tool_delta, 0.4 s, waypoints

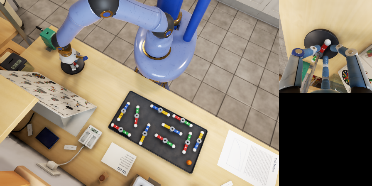R -334 898 545, -10 98 16, -62 7 -78, 31, tips 0 -24 146, 20 12 147, -20 12 147. Base. Camera 961, 5 92 38, 100 -6 0

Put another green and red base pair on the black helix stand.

R551489461500500500503t500500500i501501500m499501500 B500500500
